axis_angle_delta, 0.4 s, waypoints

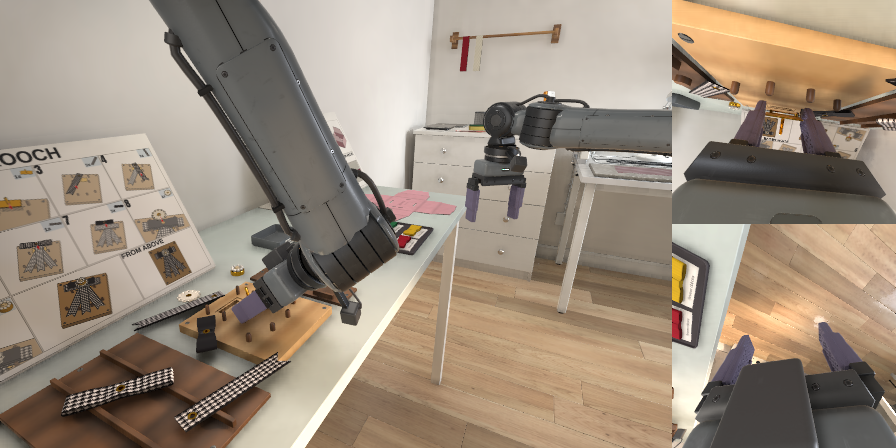R 463 12 74, 0 0 -100, 0 -100 0, 94. L 246 538 38, 47 60 -65, -78 63 1, 49. Base. Camera -258 500 344, 93 -16 -34, -17 -98 -1

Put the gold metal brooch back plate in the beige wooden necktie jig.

right position: 0.0 0.0 0.0
left position: 0.1 0.1 -0.5; rotation: 0.50 0.67 -0.55 0.4; gripper: 4.5
base: 0.0 0.0 0.0
